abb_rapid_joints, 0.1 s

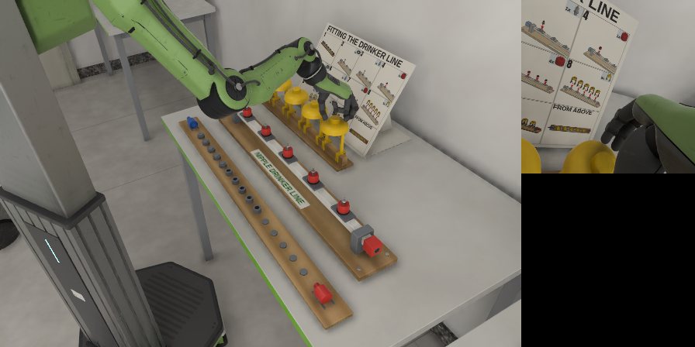R joints 10 33 80 -73 63, 488 -486 151, 0 0 -100, 43 -90 0, 43, tips 14 18 124, 24 76 125, 6 76 125, -10 40 66. Torso joints 896. Base. Camera -487 -833 786, 66 41 -63, 49 -87 -7
MoveAbsJ [10.0,33.1,79.8,-73.3,63.5], vmax, fine, tool0;
g_MoveTo 43.1;
Set_thumb [14.4,17.9,124.0];
Set_index [23.9,76.0,124.9];
Set_middle [5.9,75.8,124.9];
Set_ring [-10.1,40.5,65.7];
Set_torso [896.4];
Set_base [0.0,0.0,0.0];

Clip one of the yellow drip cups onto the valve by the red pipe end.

MoveAbsJ [9.7,32.9,79.3,-72.3,63.3], vmax, fine, tool0;
g_MoveTo 43.2;
Set_thumb [14.1,17.8,124.1];
Set_index [23.7,75.6,124.9];
Set_middle [5.8,75.9,124.8];
Set_ring [-10.1,40.4,65.8];
